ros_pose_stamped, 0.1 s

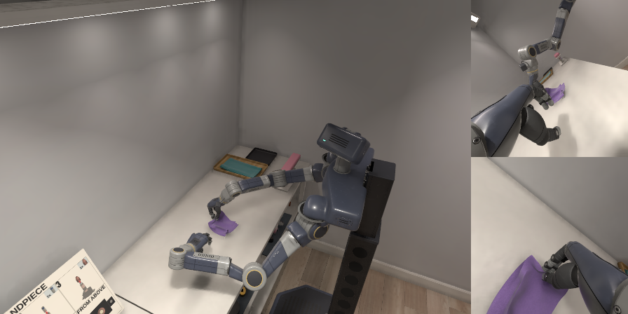R 597 56 42, -8 1 -100, 99 -8 -9, 0, tips 16 39 126, 24 52 126, 6 52 126, -10 42 56, -22 42 51. L 518 303 86, 9 -47 -88, 5 88 -47, 44, tips 15 -17 124, 24 -76 125, 6 -76 126, -10 -40 66, -21 -39 60. Base. Camera -29 1184 1179, 36 -78 -51, -90 -43 2
right_pose: {position: {x: 0.5965, y: 0.0559, z: 0.0423}, orientation: {x: -0.733, y: -0.679, z: 0.027, w: 0.033}}
right_gripper: {position: 0.0000}
right_thumb: {thumb_x: 0.0156, thumb_y: 0.0391, thumb_z: 0.1255}
right_index: {index_x: 0.0240, index_y: 0.0520, index_z: 0.1262}
right_middle: {middle_x: 0.0063, middle_y: 0.0516, middle_z: 0.1259}
right_ring: {ring_x: -0.0102, ring_y: 0.0418, ring_z: 0.0564}
right_little: {little_x: -0.0217, little_y: 0.0416, little_z: 0.0512}
left_pose: {position: {x: 0.5180, y: 0.3028, z: 0.0862}, orientation: {x: 0.012, y: 0.969, z: -0.240, w: 0.049}}
left_gripper: {position: 0.0440}
left_thumb: {thumb_x: 0.0151, thumb_y: -0.0170, thumb_z: 0.1244}
left_index: {index_x: 0.0239, index_y: -0.0759, index_z: 0.1252}
left_middle: {middle_x: 0.0064, middle_y: -0.0759, middle_z: 0.1256}
left_ring: {ring_x: -0.0099, ring_y: -0.0400, ring_z: 0.0664}
left_little: {little_x: -0.0209, little_y: -0.0388, little_z: 0.0600}
base: {forward: 0.0000, left: 0.0000, turn_left: 0.000}

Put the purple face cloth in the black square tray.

right_pose: {position: {x: 0.5962, y: 0.0564, z: 0.0426}, orientation: {x: -0.733, y: -0.679, z: 0.027, w: 0.033}}
right_thumb: {thumb_x: 0.0165, thumb_y: 0.0606, thumb_z: 0.1176}
right_index: {index_x: 0.0210, index_y: 0.0414, index_z: 0.1218}
right_middle: {middle_x: 0.0054, middle_y: 0.0417, middle_z: 0.1209}
right_ring: {ring_x: -0.0098, ring_y: 0.0430, ring_z: 0.0558}
right_little: {little_x: -0.0214, little_y: 0.0416, little_z: 0.0511}
left_pose: {position: {x: 0.5180, y: 0.3027, z: 0.0861}, orientation: {x: 0.012, y: 0.969, z: -0.241, w: 0.049}}
left_thumb: {thumb_x: 0.0153, thumb_y: -0.0170, thumb_z: 0.1244}
left_index: {index_x: 0.0239, index_y: -0.0760, index_z: 0.1251}
left_middle: {middle_x: 0.0064, middle_y: -0.0760, middle_z: 0.1255}
left_little: {little_x: -0.0212, little_y: -0.0392, little_z: 0.0597}
base: {forward: 0.0000, left: 0.0001, turn_left: 0.000}
